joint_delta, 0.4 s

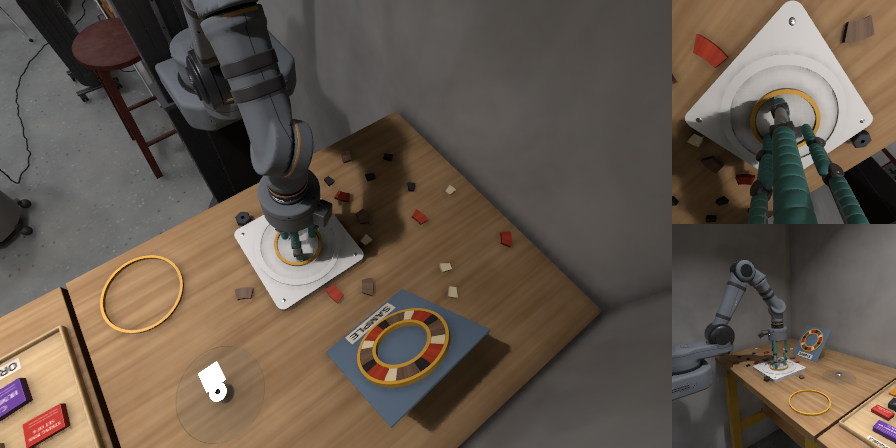R joints 6 -1 19 126 -11 42 -16, 505 -43 34, 0 0 -100, 0 -100 0, 51. Torso joints 720. Base. Camera 785 -159 681, -37 28 -89, 57 82 2

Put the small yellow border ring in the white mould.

R501500494497496511497499 B500500500
